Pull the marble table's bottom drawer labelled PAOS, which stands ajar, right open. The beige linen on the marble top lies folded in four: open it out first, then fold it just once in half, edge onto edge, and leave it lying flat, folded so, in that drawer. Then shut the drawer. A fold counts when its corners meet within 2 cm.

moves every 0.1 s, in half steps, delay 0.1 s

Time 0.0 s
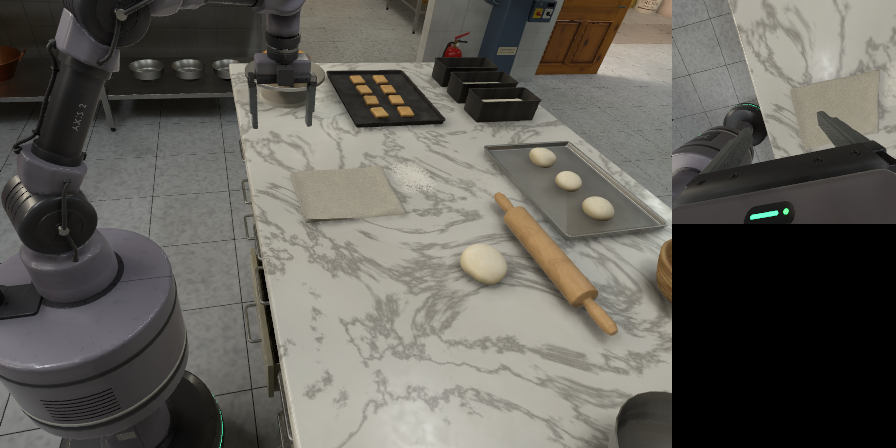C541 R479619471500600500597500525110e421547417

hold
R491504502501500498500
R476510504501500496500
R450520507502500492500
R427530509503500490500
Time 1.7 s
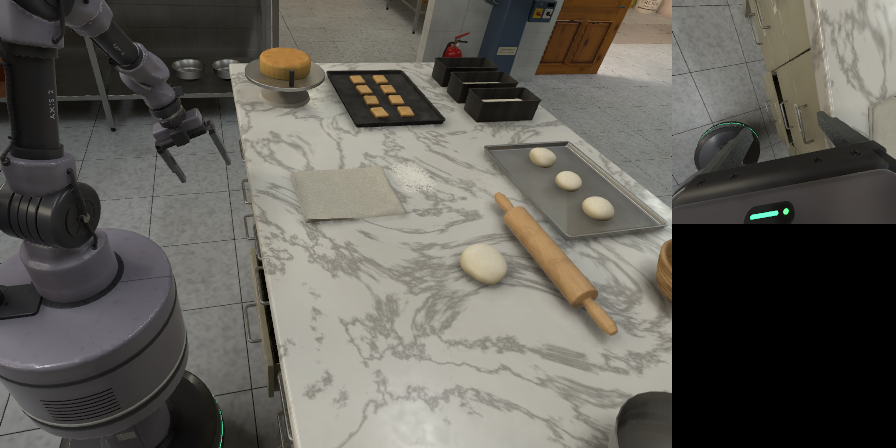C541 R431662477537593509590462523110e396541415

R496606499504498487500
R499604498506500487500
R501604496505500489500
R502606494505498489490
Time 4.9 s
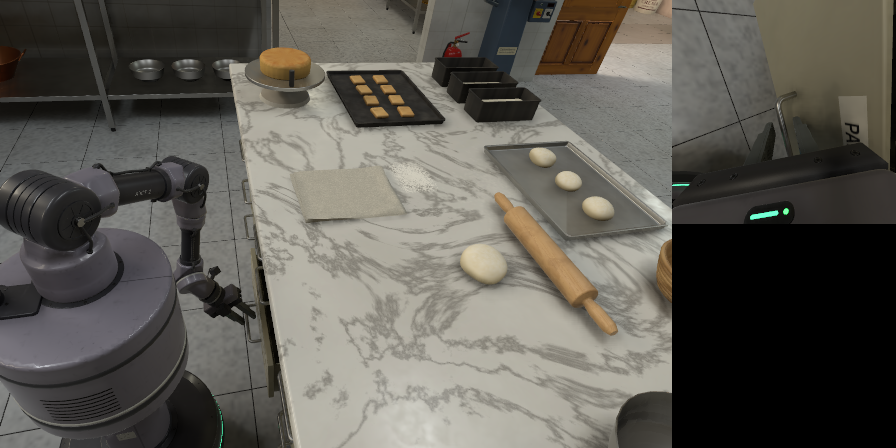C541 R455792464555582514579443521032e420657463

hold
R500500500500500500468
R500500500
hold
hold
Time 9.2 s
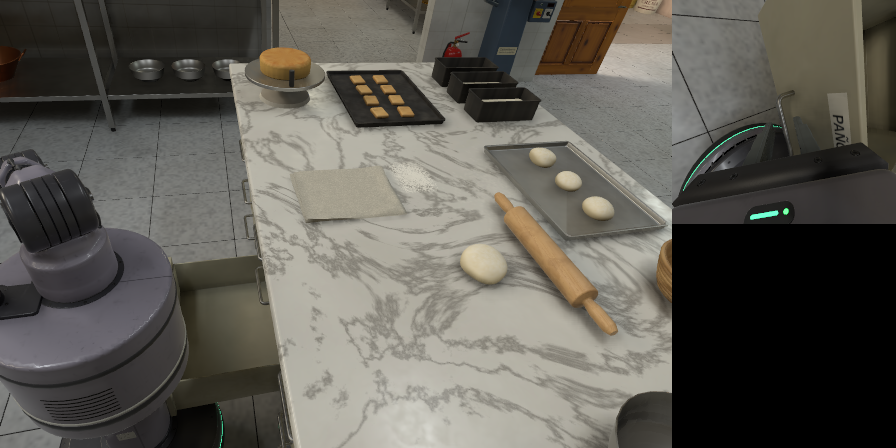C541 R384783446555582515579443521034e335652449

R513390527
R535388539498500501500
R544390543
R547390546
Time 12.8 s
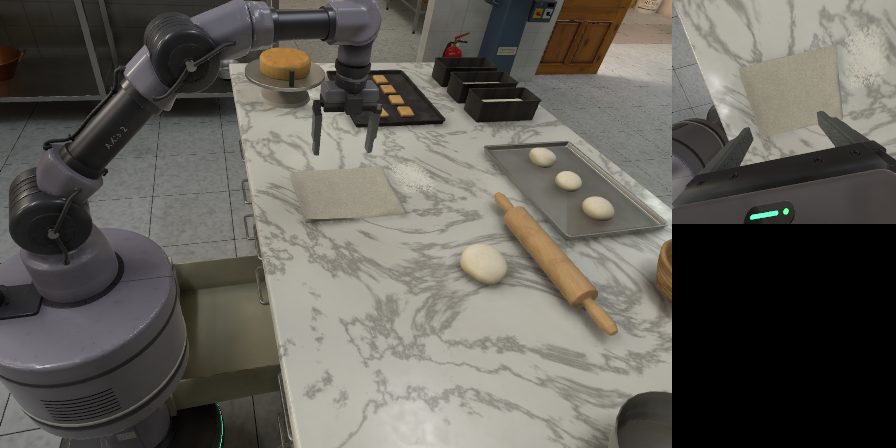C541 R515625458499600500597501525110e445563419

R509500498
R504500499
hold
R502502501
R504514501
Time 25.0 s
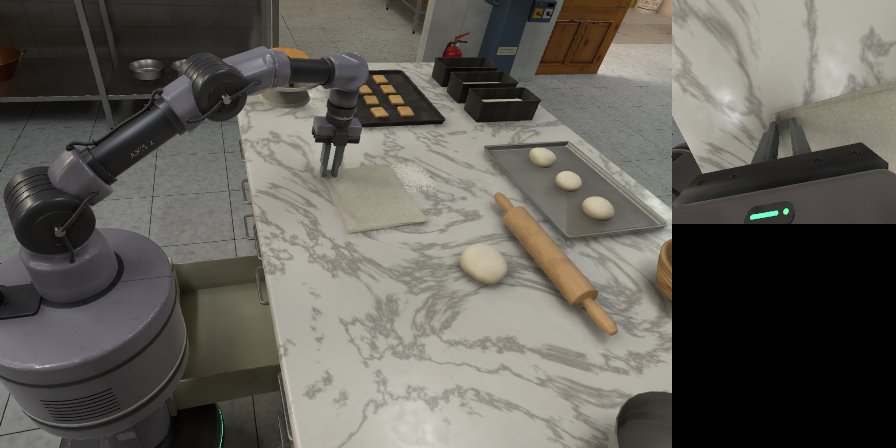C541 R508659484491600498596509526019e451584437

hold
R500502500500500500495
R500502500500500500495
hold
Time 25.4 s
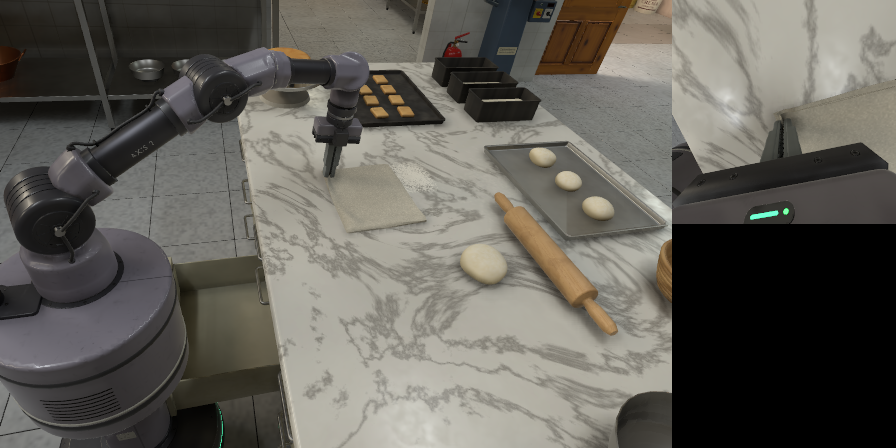C541 R508659484491600498596509526004e451585437

hold
hold
R500502500500500500490
hold
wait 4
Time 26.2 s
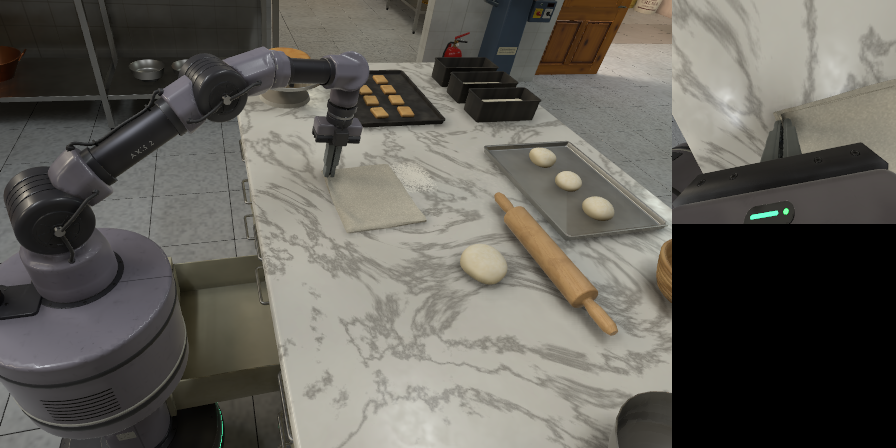C541 R508659483491600498596509526003e451584436

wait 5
R498502501
R498494501
R500482500
R500466500
R500454500
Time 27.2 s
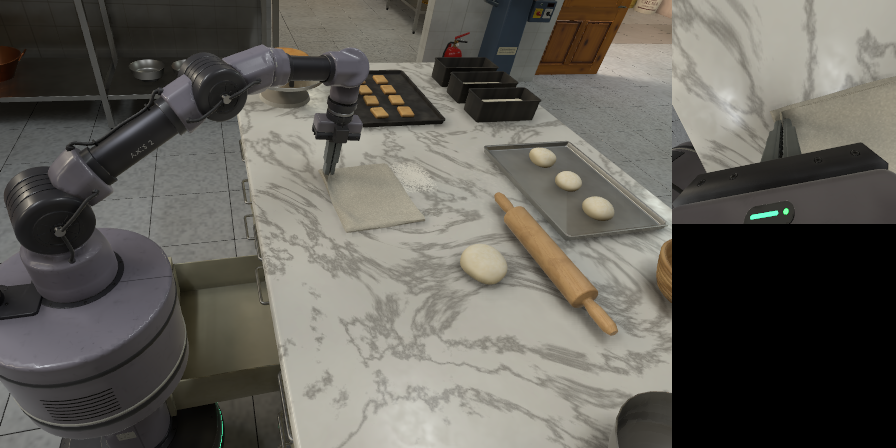C541 R508657484491600498596509526003e451584436

R500458500
R500472500
R500488500
hold
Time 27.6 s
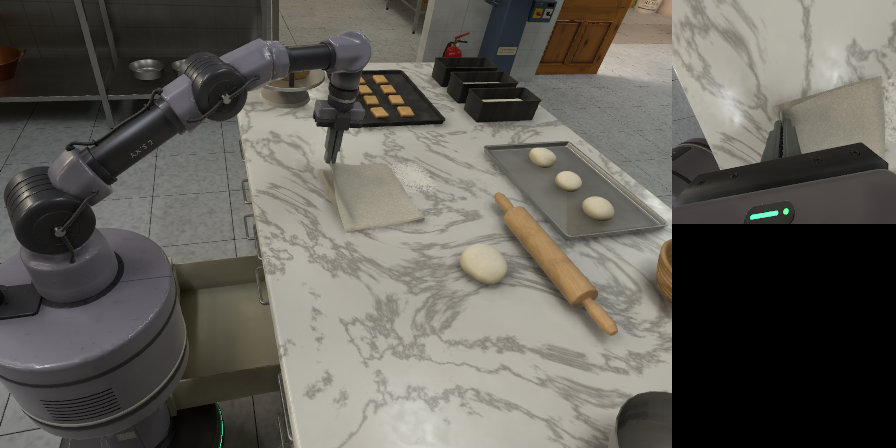C541 R508648484491600498596509526003e451584436

R500500500
hold
R499498498500502500500
R501488488502506499500
R507476475502510499500
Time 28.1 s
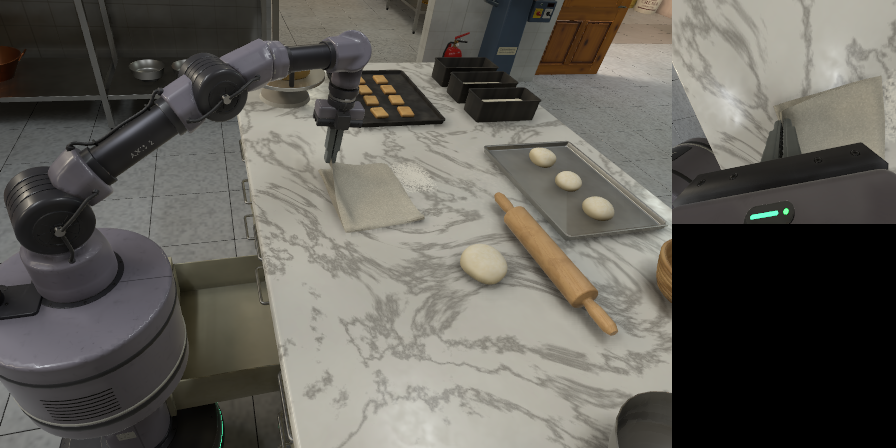C541 R508648483491600498596509525003e451584436

R513458454505518497500
R517444438507526496500
R516436428507530496500
R516438428507530498500
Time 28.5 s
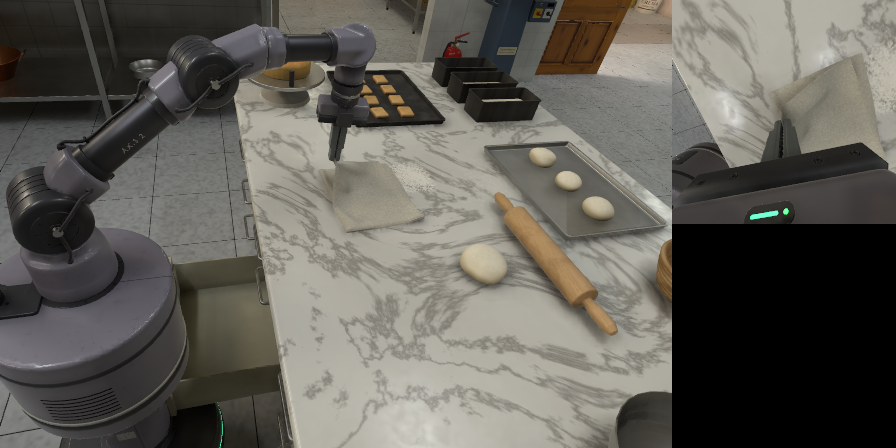C541 R511639474494600503599506512003e449572428

R518440426506530500500
R519442424508532502500
R519446422507532504500
R520450420507532506500
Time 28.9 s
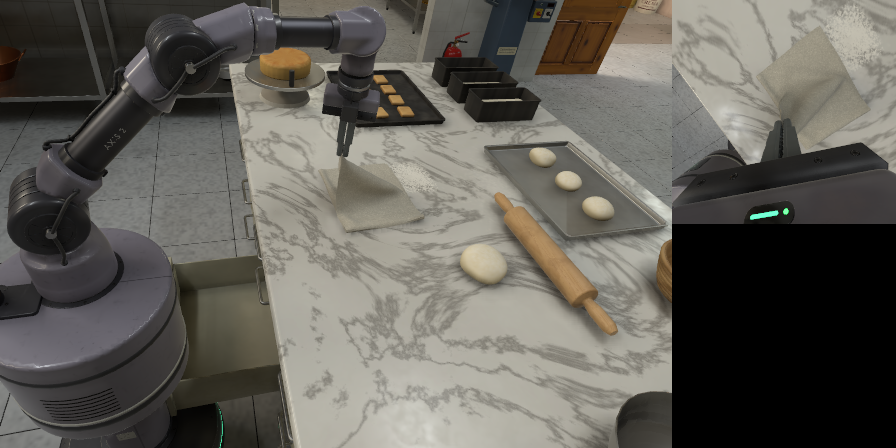C541 R515626458496599511599505489002e446562416

R521452419506534508500
R521458417506534510500
R522470413507534510500
R523484409507536512500
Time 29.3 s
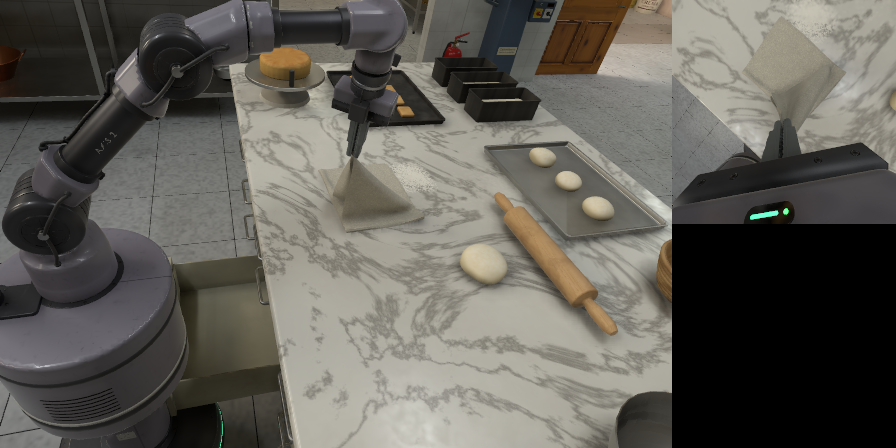C541 R519615440495598518593511465002e447560406

R523498409507538512500
R525516411507536512500
R522530413505534512500
R522540415505534512500
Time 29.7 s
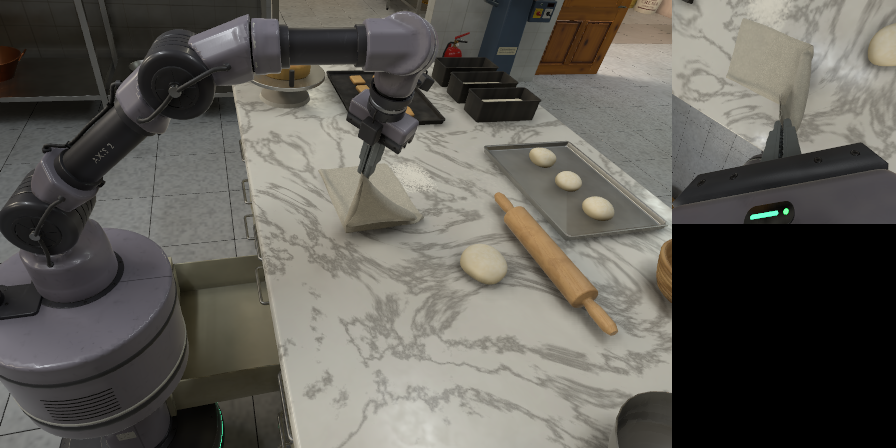C541 R524615421492596526578522442003e452563395

R521548419506532510500
R521554423504532507500
R520556429502530507500
R516556436501526504500
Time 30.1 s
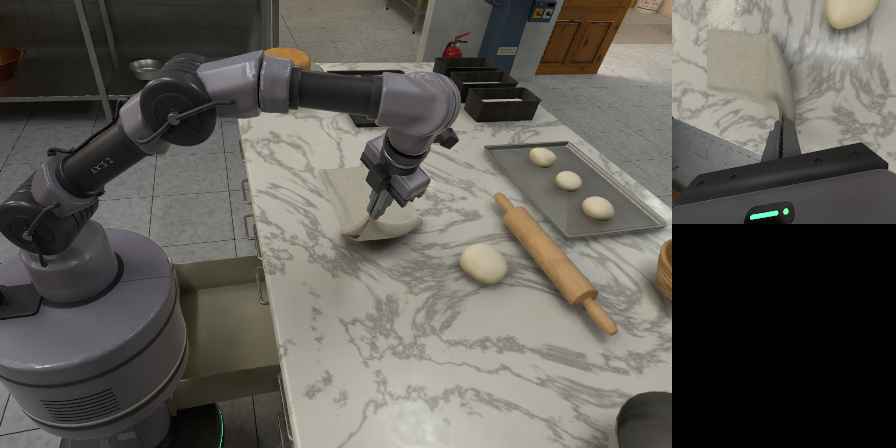C541 R529625403492594532559531426003e456567385

R514558442499524502500
R515556446498522501500
R514558448498520499500
R513562452498520499500
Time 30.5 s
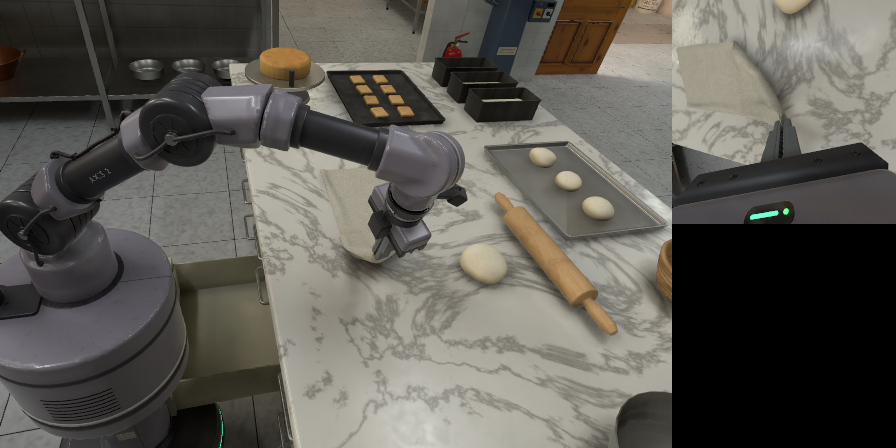C541 R533637389495594534544533416003e458570379

R513560452498522499500
R512556456496520499500
R507534473
R502510492499504498500
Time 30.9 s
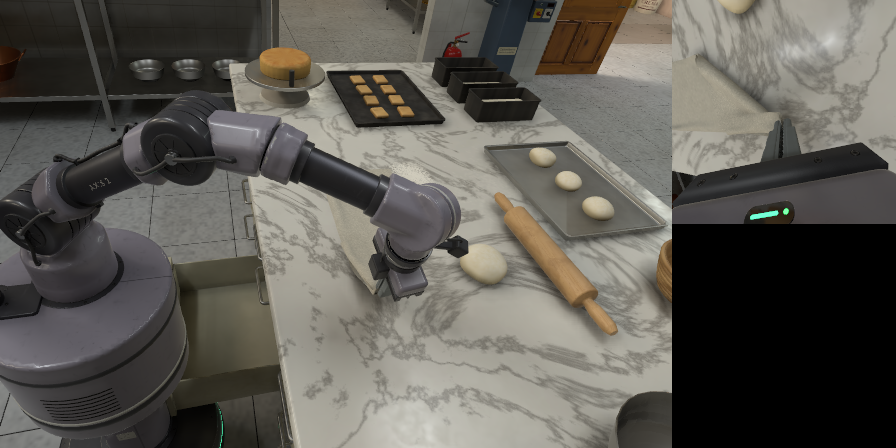C541 R535651379499594534530533410003e459573373

hold
hold
R503512488498504499500
R505524481498506499523
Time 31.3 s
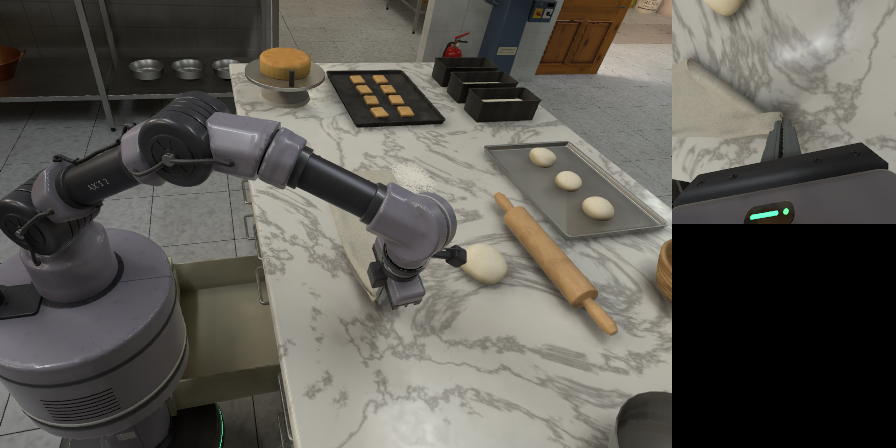C541 R536652378501594533529532410003e459573373

R504518487500506500500
R501506496
hold
hold
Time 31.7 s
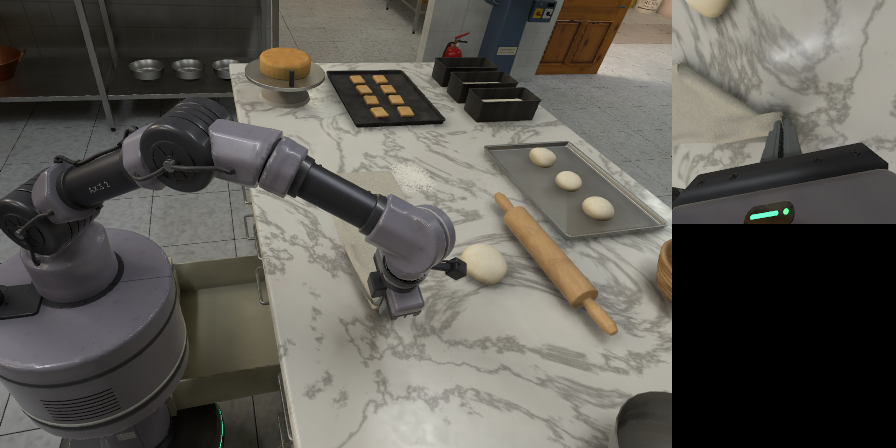C541 R536655375502594533525531409012e460574372

hold
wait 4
R501500498
R503502488
R506504479
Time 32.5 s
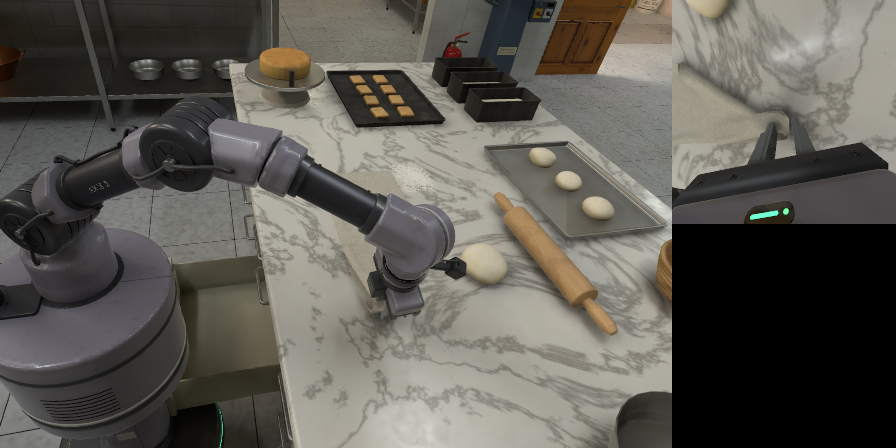C541 R536655375502594533525531408026e460574372

R509496467
R510486463
R507478475
R502466492500500500504
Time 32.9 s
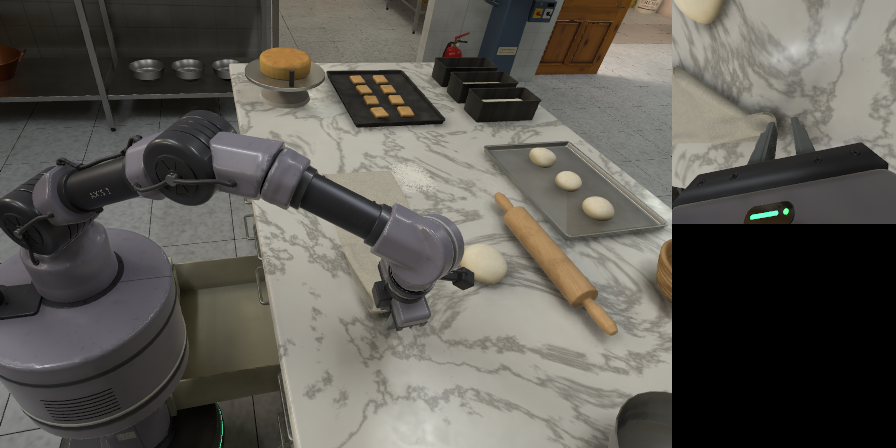C541 R538654369502594533525531409026e461578368

R494444507498500499500
R487426515494500500515
R476422535489500501500
R465430551487498503512
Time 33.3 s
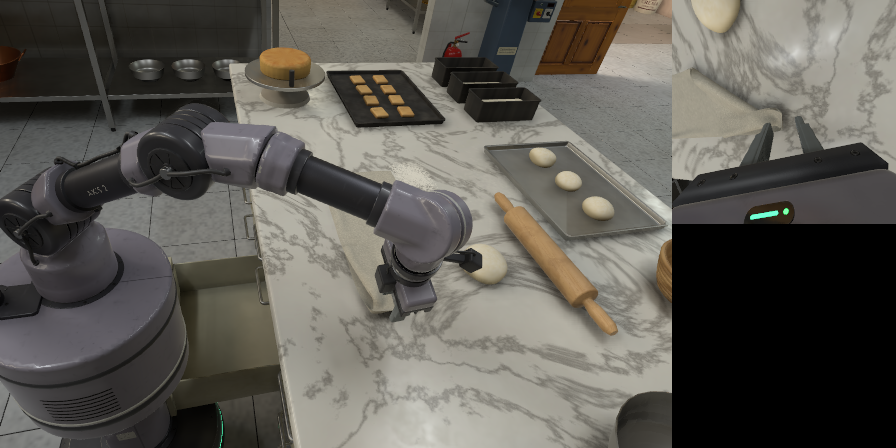C541 R537643369502595531525529408041e459574370

R459434559485498502500
R459434559485500502511
R458434561484500504500
R458434561484500504512
